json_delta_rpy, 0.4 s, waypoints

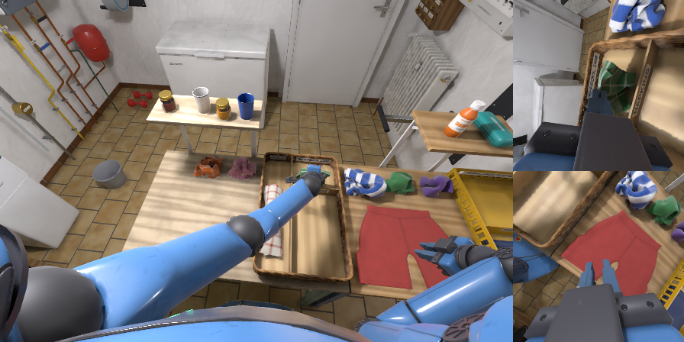R 347 -467 243, 40 14 -91, 72 -66 21, 18. L 677 -186 146, 74 -26 -62, -64 0 -77, 2. Base. Head 6 54. Camera 103 7 917, 58 6 -81, 10 -99 0

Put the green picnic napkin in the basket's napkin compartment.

{"right": {"position": {"x": -0.3, "y": 0.1, "z": 0.2}}, "left": {"position": {"x": -130.4, "y": 0.7, "z": -71.2}, "rotation": {"roll": -0.2, "pitch": 0.9, "yaw": 0.0}, "grip": 0.03}, "base": {"forward": 0.0, "left": -0.1, "turn_left": 0.0}}
